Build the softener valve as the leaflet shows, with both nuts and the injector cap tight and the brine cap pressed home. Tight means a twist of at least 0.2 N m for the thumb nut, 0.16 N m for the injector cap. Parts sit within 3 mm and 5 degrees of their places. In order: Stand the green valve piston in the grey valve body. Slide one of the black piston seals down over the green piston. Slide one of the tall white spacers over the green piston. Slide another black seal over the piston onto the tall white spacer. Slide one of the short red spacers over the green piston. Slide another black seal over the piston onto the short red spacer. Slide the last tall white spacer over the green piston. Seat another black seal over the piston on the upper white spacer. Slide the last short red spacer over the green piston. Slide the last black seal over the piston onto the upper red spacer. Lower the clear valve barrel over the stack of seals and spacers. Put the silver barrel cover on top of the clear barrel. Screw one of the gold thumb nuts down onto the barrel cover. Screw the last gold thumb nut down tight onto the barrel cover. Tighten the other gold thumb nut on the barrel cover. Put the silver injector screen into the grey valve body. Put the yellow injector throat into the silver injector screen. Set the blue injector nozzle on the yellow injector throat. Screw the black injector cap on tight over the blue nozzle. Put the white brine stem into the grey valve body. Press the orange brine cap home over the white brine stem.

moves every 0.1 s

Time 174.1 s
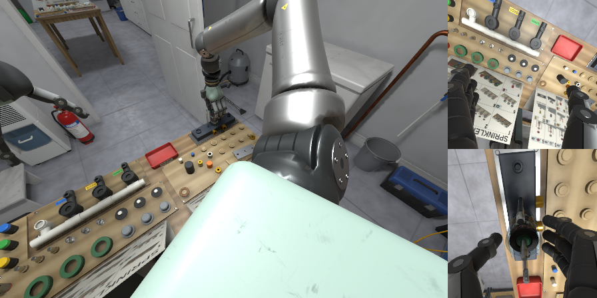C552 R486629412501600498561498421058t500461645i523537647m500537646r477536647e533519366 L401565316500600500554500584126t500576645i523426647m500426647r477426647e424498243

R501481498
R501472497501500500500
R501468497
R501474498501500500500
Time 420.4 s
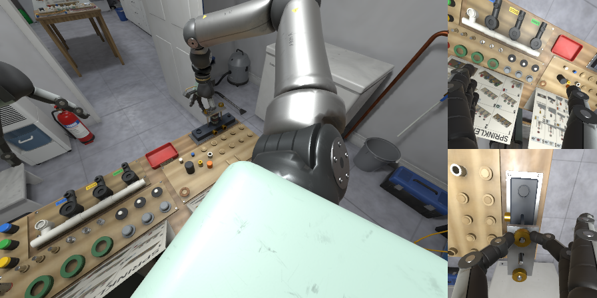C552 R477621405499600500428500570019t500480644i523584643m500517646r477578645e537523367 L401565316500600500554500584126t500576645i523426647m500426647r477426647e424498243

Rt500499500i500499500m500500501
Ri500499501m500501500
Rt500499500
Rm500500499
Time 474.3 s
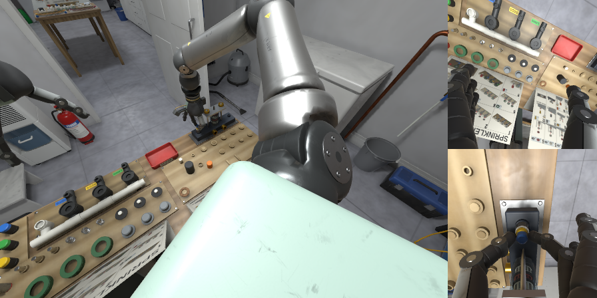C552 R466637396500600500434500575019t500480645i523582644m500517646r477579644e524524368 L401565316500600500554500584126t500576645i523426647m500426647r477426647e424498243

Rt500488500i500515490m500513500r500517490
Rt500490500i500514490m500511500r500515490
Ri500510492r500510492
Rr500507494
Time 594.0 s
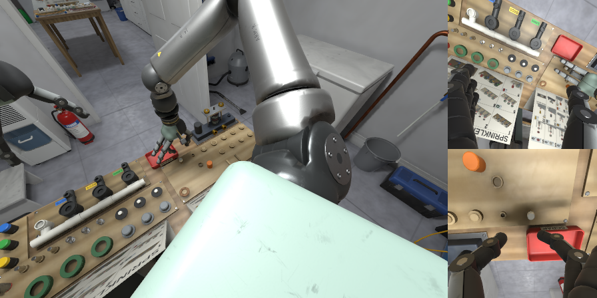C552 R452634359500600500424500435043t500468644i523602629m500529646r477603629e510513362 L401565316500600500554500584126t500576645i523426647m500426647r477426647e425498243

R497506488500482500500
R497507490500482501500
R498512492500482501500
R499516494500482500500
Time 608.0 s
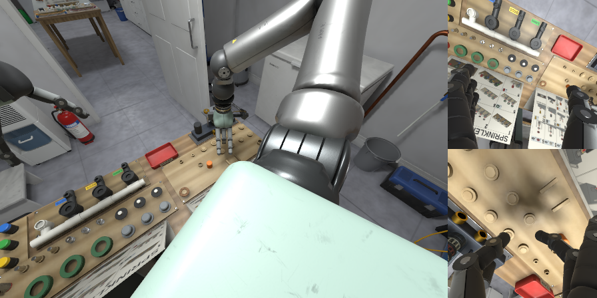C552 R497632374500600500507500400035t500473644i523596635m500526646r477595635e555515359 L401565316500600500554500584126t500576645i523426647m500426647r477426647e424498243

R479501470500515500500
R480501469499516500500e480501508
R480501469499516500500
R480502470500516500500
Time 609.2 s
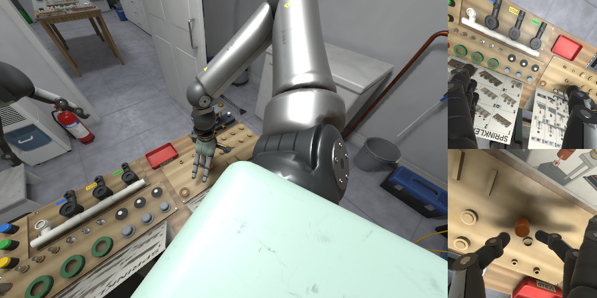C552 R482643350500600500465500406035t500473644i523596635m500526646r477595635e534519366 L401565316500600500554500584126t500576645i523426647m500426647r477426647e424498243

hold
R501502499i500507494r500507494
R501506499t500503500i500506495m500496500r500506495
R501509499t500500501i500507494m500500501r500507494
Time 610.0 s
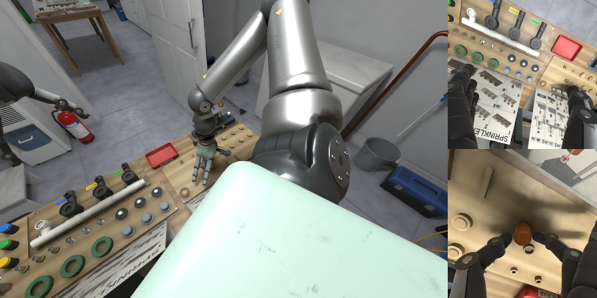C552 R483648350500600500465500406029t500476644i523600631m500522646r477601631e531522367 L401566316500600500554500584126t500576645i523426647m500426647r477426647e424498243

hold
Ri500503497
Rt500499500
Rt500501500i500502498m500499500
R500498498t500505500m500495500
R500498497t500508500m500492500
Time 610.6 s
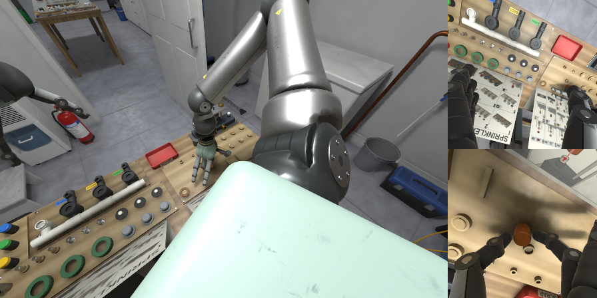C552 R482648350500600500465500406028t500476645i523600632m500522646r477603629e531522367 L401566316500600500554500584126t500576645i523426647m500426647r477426647e424498243

Rt500510500m500495500
Rt500504500m500495500
Rt500501500m500496499r500499501
Rt500503498i500501499m500489496r500496503
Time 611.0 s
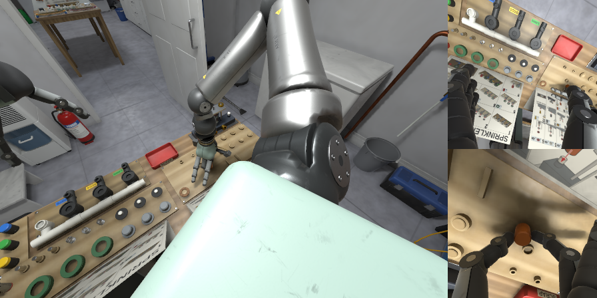C552 R482648350500600500465500406022t500480645i523600632m500519647r477603629e531522368 L401566316500600500554500584126t500576645i523426647m500426647r477426647e424498243

Rt500508496i500497502m500483493r500494505
Rt500510496i500494505r500494505
R501495499t500511496i500494505m500484494r500494505
R501491499i500495503r500494505
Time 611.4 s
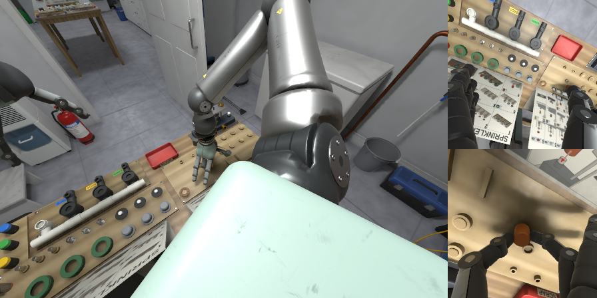C552 R483647350500600500465500406019t500480644i523593637m500517646r477596635e531522367 L401566316500600500554500584126t500576645i523426647m500426647r477426647e424498243

R501487498500501500500i500496503r500493505
R500486498r500493504
R500488499500500500500i500495503r500493504
R501492499i500498501r500493504
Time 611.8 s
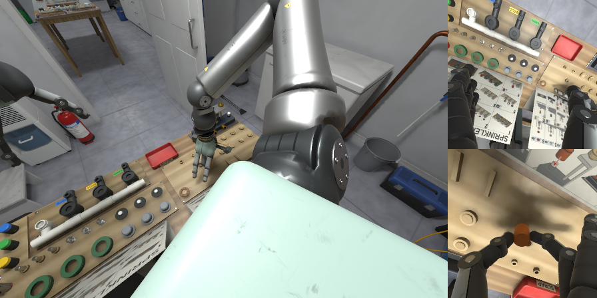C552 R483643350500600500465500406019t500480644i523589640m500517646r477588639e534519366 L401565316500600500554500584126t500576645i523426647m500426647r477426647e424498243

Rr500493504
R500498499i500498501r500493504
Ri500496502r500493504
hold
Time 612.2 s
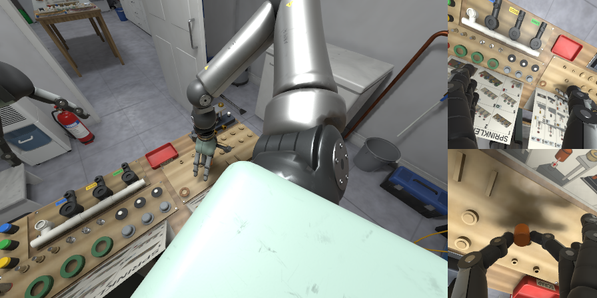C552 R483642350500600500465500406019t500480644i523585642m500517646r477580644e535519366 L401566316500600500554500584126t500576645i523426647m500426647r477426647e424498243

R500498499
R502492503500498500500i500496502m500485495
R504485509500497500500
R507479516500496500500
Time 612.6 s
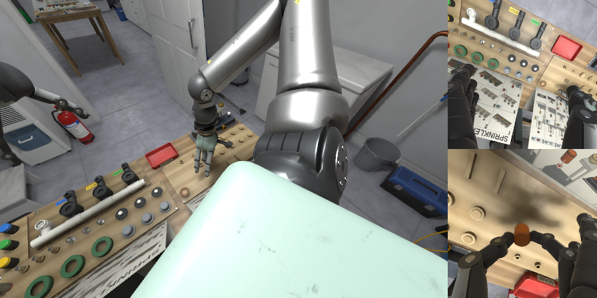C552 R484638353500600500468500405019t500480644i523581644m500517646r477578645e538517365 L401566316500600500554500584126t500576645i523426647m500426647r477426647e424498243

R510478521500494500500
R513483524500490500500i500498501
R517490525501486500500
R520496525501484500500
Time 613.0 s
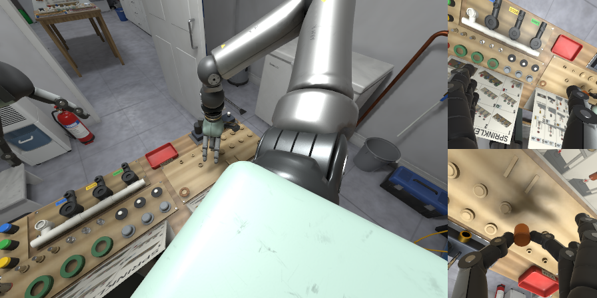C552 R490632364499600500485500401019t500480644i523580645m500517646r477578645e550517362 L401566316500600500554500584126t500576645i523426647m500426647r477426647e424498243

R522498526500483499500
R521499526500484499500e511497494
R521499527501484500500
R522499527501484500500
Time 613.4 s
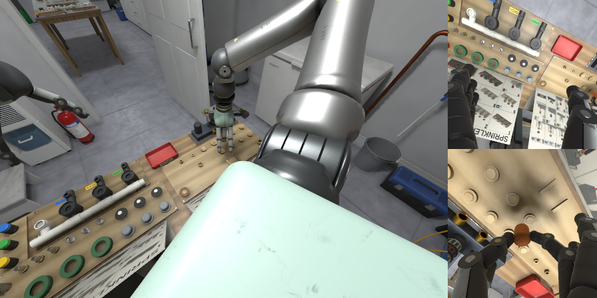C552 R499631376500600499509499400019t500480644i523579645m500517646r477578645e557516359 L401565316500600500554500584126t500576645i523426647m500426647r477426647e424498243

R521498527501484500500
R522498526501484500500
R521498526501484500500
R522498527500484499500
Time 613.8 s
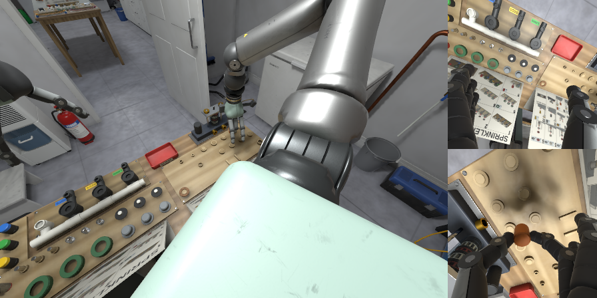C552 R507631387500600500530500405019t500480644i523579645m500517646r477578645e560513356 L401565316500600500554500584126t500576645i523426647m500426647r477426647e424498243

R521497527500484499500e495494499
R521497527501484500500
R519497527501484500500
R512498528501486500500
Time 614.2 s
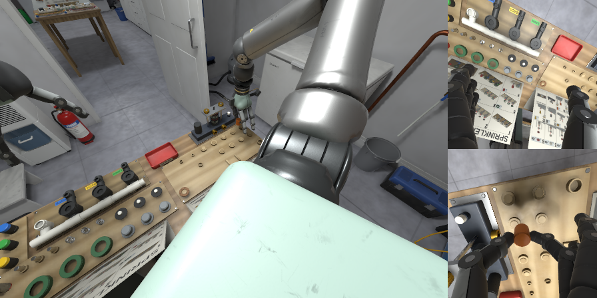C552 R516630400500600500553500415019t500480644i523579645m500517646r477578645e558511356 L401565316500600500554500584126t500576645i523426647m500426647r477426647e424498243

R504498529500489500500
R494498529500493500500
R485498528501496500500
R481499527501497500500
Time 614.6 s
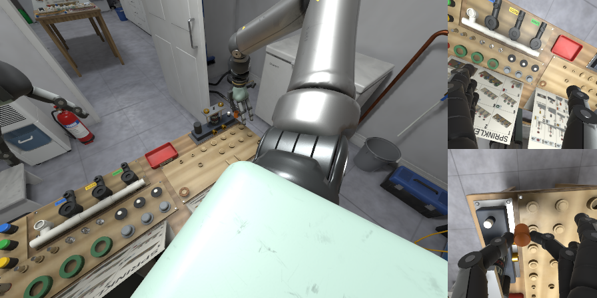C552 R513630415500600500563500423019t500480644i523579645m500517646r477578645e550514360 L401565316500600500554500584126t500576645i523426647m500426647r477426647e424498243

R480499527501498500500
R481501526501498500500
R483504524501497500500
R489508515
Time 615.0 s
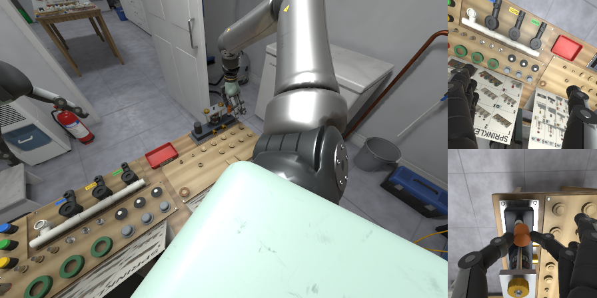C552 R505631425501600500566499425019t500480644i523579645m500517646r477578645e537518365 L401565316500600500554500584126t500576645i523426647m500426647r477426647e424498243

R496510504500500501500
hold
R501500498
hold
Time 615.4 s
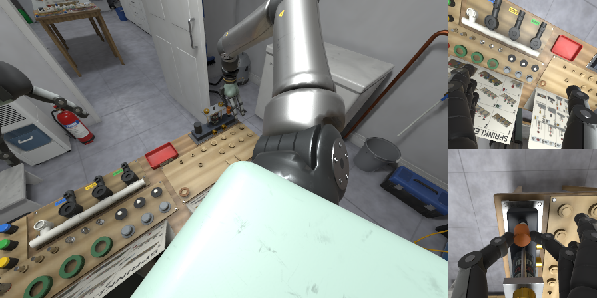C552 R504634427500600500566500425019t500480644i523579645m500517646r477578646e535521366 L401565316500600500554500584126t500576645i523426647m500426647r477426647e424498243

R500499498
hold
hold
R501499497
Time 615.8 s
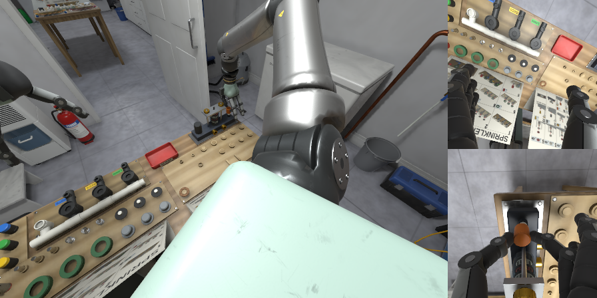C552 R504635426500600500566500425019t500480644i523579645m500517646r477578646e535521366 L401565316500600500554500584126t500576645i523426647m500426647r477426647e424498243

R502500496
R502501497
R501501497
R500502498
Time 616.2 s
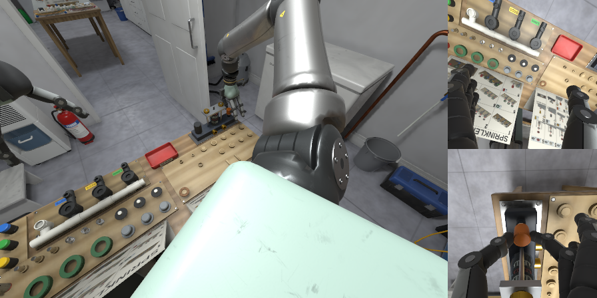C552 R504636426500600500566500425019t500480644i523579645m500517646r477578646e536521366 L401565316500600500554500584126t500576645i523426647m500426647r477426647e424498243

R500502498
R501502498
R501502498
R501503498
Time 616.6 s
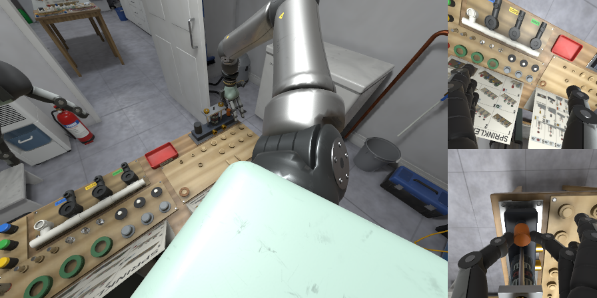C552 R504637426500600500566500425019t500480644i523579645m500517646r477578646e536522367 L401565316500600500554500584126t500576645i523426647m500426647r477426647e424498243

R501503499
R501502499
hold
hold
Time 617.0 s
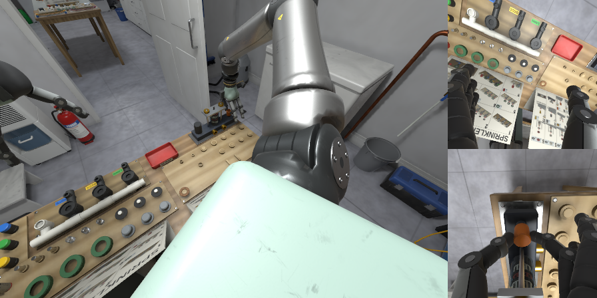C552 R505638426500600500566500425019t500480644i523579645m500517646r477578646e535523367 L401565316500600500554500584126t500576645i523426647m500426647r477426647e424498243

hold
R502501498
R502501499
R502501500
hold
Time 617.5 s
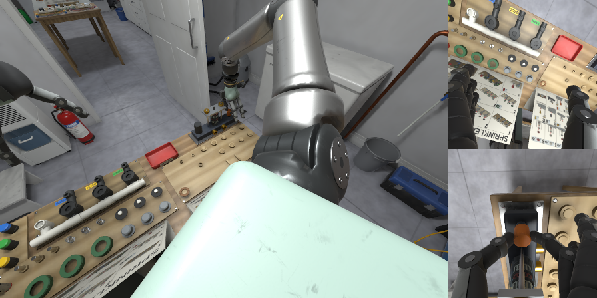C552 R505638426500600500566500425019t500480644i523579645m500517646r477578646e535523367 L401565316500600500554500584126t500576645i523426647m500426647r477426647e425498244

hold
R502500499t500508498i500499500m500486495
R502499500t500507498m500488496
Rt500506498m500489496
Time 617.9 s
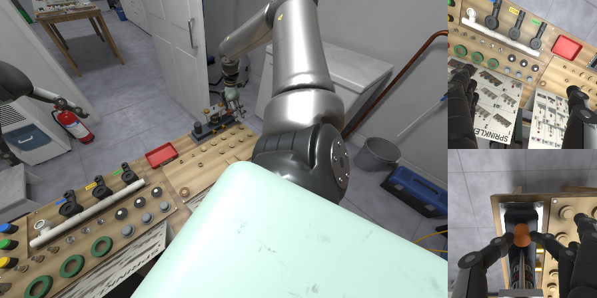C552 R505638426500600500566500425019t500480644i523578645m500517646r477578646e535523367 L401565316500600500554500584126t500576645i523426647m500426647r477426647e425498243

Rt500505499i500499500m500491497
Ri500500499m500492497r500501499
Rt500505499i500502499r500502499
Rt500505499i500503499m500493498r500503498
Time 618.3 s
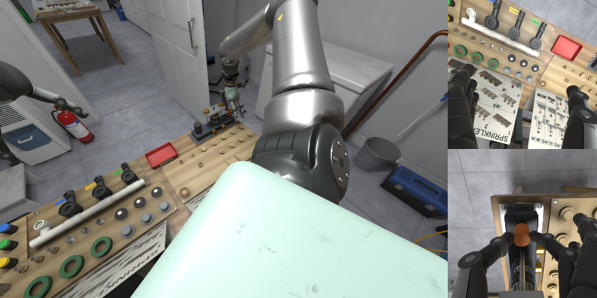C552 R505638426500600500566500425020t500479645i523578645m500517646r477578645e535523367 L401565316500600500554500584126t500576645i523426647m500426647r477426647e424498243

Ri500504498r500504498
Ri500504498m500494498r500504498
R500498498r500504498
R499498497t500504499i500503499r500503498
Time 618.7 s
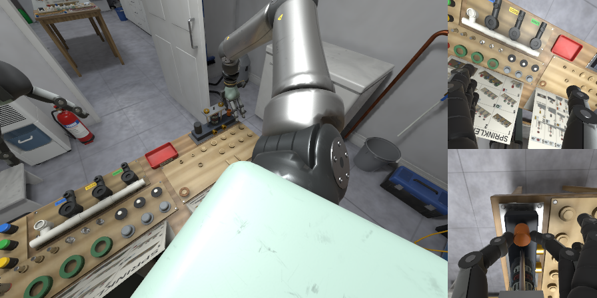C552 R505638426500600500566500425020t500479645i523583643m500518647r477583643e535523367 L401565316500600500554500584126t500576645i523426647m500426647r477426647e424498243

R499499497i500503499
hold
R501500498r500502499
R501500498
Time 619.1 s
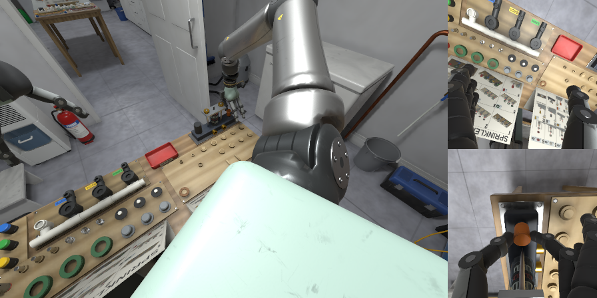C552 R505638426500600500566500425020t500479645i523585642m500518647r477584642e535523367 L401565316500600500554500584126t500576645i523426647m500426647r477426647e424498243

R501500498
R500500498
R500500498
R500500498
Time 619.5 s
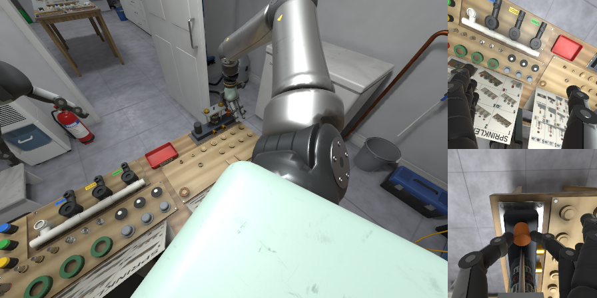C552 R505639426500600500566500425020t500479645i523586641m500518647r477586641e535523367 L401565316500600500554500584126t500576645i523426647m500426647r477426647e424498243

R501500498
R501500498
hold
hold
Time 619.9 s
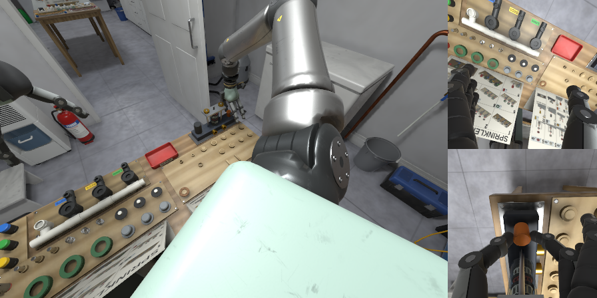C552 R505639426500600500566500425020t500479645i523586641m500518647r477586641e535523367 L401565316500600500554500584126t500576645i523426647m500426647r477426647e424498243

hold
R501499499
R502499500
R502499500i500501499
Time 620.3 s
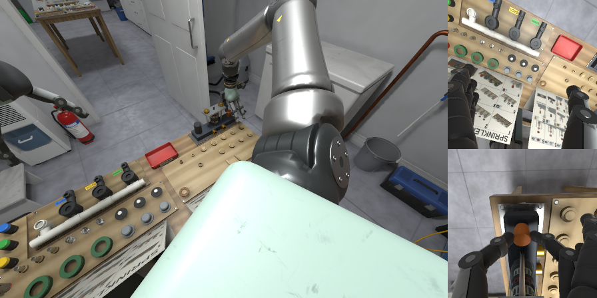C552 R505639426500600500566500425020t500479645i523586641m500518647r477586641e535523367 L401565316500600500554500584126t500576645i523426647m500426647r477426647e424498243

R501499499
R500500498
R500500498
R501500499
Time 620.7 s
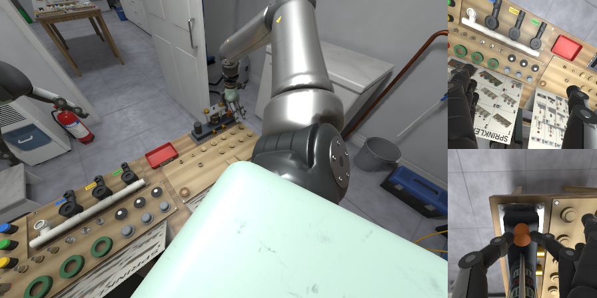C552 R505640426500600500566500425020t500479645i523586641m500518647r477586641e535524368 L401565316500600500554500584126t500576645i523426647m500426647r477426647e424498243

R501500499
hold
hold
hold
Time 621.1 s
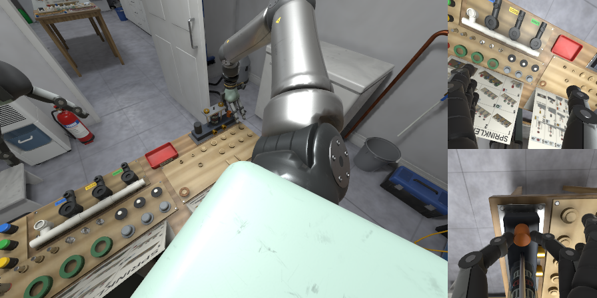C552 R505640426500600500566500425020t500479645i523587641m500518647r477586641e535524368 L401565316500600500554500584126t500576645i523426647m500426647r477426647e424498243

Rt500509497i500501500m500487496r500502499
Rt500515494i500499500m500478490r500501500
Rt500519492i500496502m500472487r500497502
Ri500495503r500494503
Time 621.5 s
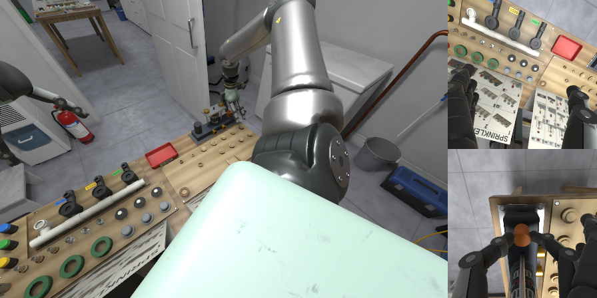C552 R505640426500600500566500425018t500480644i523585641m500516646r477586641e535524368 L401565316500600500554500584126t500576645i523426647m500426647r477426647e424498243

Rt500519492i500494503r500495503
Ri500495503r500496502
R500499498i500495502r500496502
R500500498
